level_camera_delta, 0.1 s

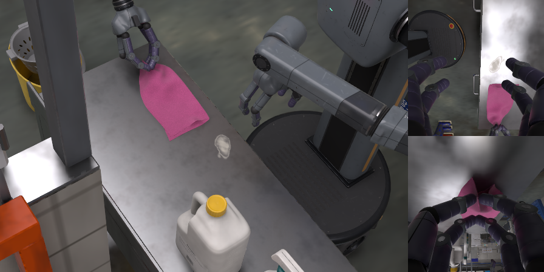R -63 1558 1330, 37 76 -53, 83 -2 56, 2, tips 22 -7 172, 22 14 173, -22 5 176, -22 -8 176. L 271 1413 1082, 0 100 0, -83 0 -56, 99, tips 22 59 176, 22 -59 176, -22 -59 176, -22 59 176. Camera 2453, 6 82 57, 100 -7 0

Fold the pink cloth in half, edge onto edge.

R501486497500500500498t500516491i500475487m500463477r500537477 L500500500500500500501t500500500i500500500m500500500r500500500
